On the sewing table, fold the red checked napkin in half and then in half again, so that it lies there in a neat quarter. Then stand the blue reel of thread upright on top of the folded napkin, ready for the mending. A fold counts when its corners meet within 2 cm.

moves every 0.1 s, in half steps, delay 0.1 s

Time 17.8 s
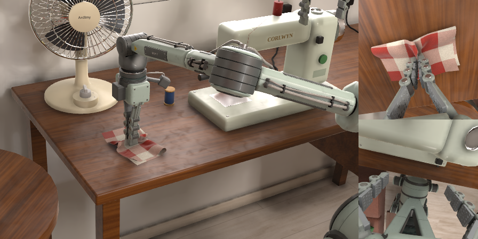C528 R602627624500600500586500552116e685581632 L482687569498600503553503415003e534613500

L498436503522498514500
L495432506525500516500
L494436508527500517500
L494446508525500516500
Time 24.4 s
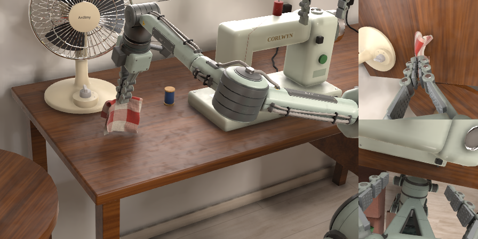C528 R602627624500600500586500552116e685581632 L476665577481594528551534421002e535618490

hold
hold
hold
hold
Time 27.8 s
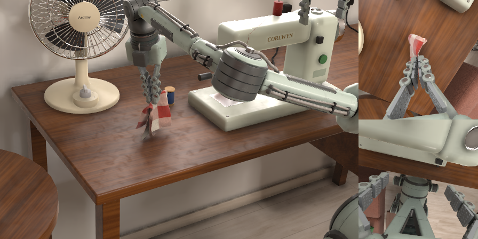C528 R602627624500600500586500552116e685581632 L498665578520596518596484480002e535612498

L567500507490434449500
L565500505489436450500
L558498505492444457500
L548498505493452463500
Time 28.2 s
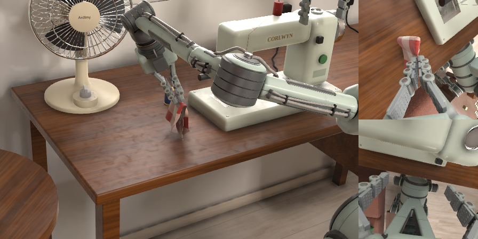C528 R602627624500600500586500552116e685581632 L512665580543586527583450526002e535615494

L536498504495462469500
L528500503496472478500
L514500501497484488500
L504500501
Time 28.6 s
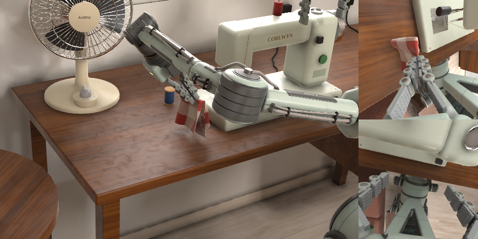C528 R602627624500600500586500552116e685581632 L518664580551579535565439544002e535619489

hold
hold
hold
hold
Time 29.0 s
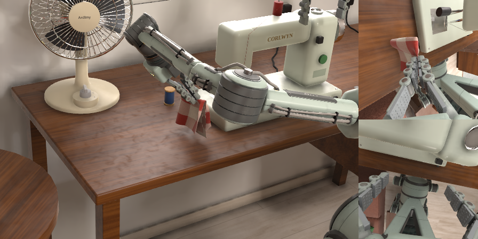C528 R602627624500600500586500552116e685581632 L518664580551579534565439545002e535619489

L495514496501500498500
L487528491502500497500
L474532481505500494500
L463530476505500494500
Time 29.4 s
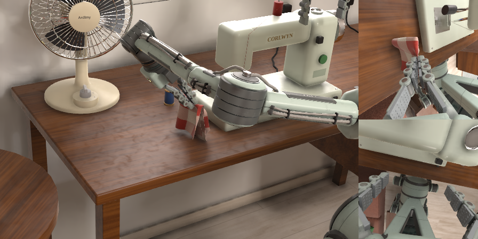C528 R602627624500600500586500552116e685581632 L515669578553577536564436543002e535621489

L457524471504500495500
L454520469502500497500
L454518469
L455518470
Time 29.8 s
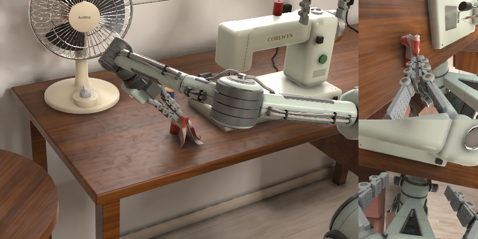C528 R602627624500600500586500552116e685581632 L505674571556574537561433542002e534623491

L455520470
L457522471
L460528473
L463532476
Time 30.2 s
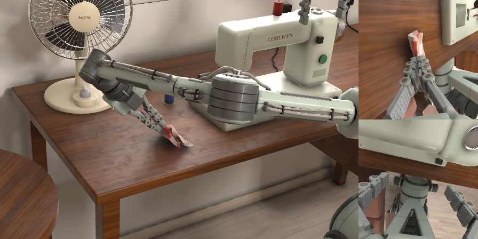C528 R602627624500600500586500552116e685581632 L495679565556574537561433542002e532623496

L466534478
L470534480
L477530484
L483522490500500500510
